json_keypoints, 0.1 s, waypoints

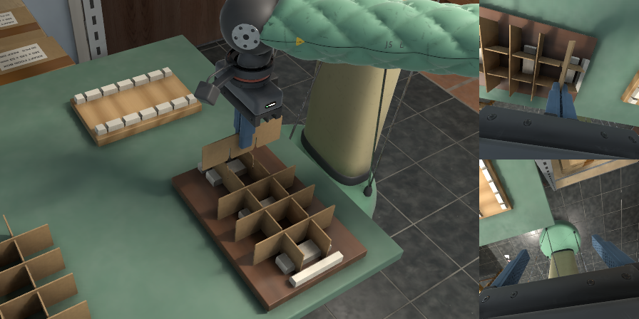R 420 -81 239, 0 0 -100, 0 -100 0, 110. L 534 438 121, 0 0 -100, 6 -100 0, 1. Camera 887 974 696, -39 -60 -70, -87 50 6
{"right": {"points": [420.2, -81.2, 359.1, 419.9, -16.4, 239.0, 419.9, -146.4, 239.2]}, "left": {"points": [533.9, 438.0, 241.5, 534.3, 427.5, 121.5, 533.0, 448.6, 121.5]}}

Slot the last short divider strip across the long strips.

{"right": {"points": [420.1, -82.3, 359.0, 420.0, -17.4, 238.9, 420.0, -147.4, 239.0]}, "left": {"points": [534.4, 438.3, 237.2, 534.8, 428.2, 117.2, 533.6, 448.4, 117.2]}}
